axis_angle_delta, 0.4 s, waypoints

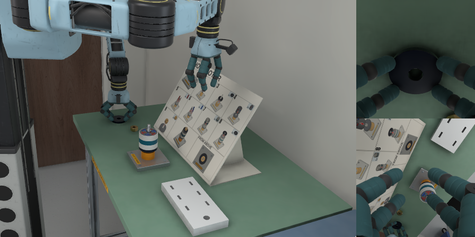R 479 -90 300, 0 0 -100, -66 -76 0, 28, tips 19 -22 131, 19 22 131, -19 22 131, -19 -21 131. L 218 284 1, -1 0 -100, 100 2 -1, 40, tips 19 28 114, 19 -28 113, -19 -26 113, -19 26 113. Base. Camera 307 -1137 677, 9 90 -42, 100 -8 5

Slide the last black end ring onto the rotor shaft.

right position: 0.0 0.0 0.0; gripper: 2.8; thumb: 0.0 -0.1 0.0; index: 0.0 0.1 0.0; middle: 0.0 0.0 0.0; ring: 0.0 0.0 0.0
left position: 0.0 0.0 1.4; gripper: 2.3; thumb: 0.0 -0.5 -0.3; index: 0.0 0.7 -0.3; middle: 0.0 0.4 -0.2; ring: 0.0 -0.5 -0.3
